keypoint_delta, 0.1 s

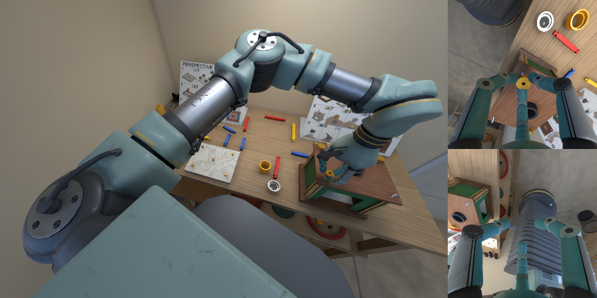R 527 278 -67, -24 96 17, -58 0 -82, 49, tips 0 -33 147, 28 16 147, -28 16 146. L 324 398 234, 0 100 0, -67 0 74, 19, tips 0 19 146, 15 -8 145, -14 -8 146. Base. Head 35 50. Camera 600, 0 77 64, 100 0 0

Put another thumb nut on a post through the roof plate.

R500500500503500504497500496t500501500i500500500m500500500 L500509499509501490489501512t500491496i492506495m509507495 B500500500
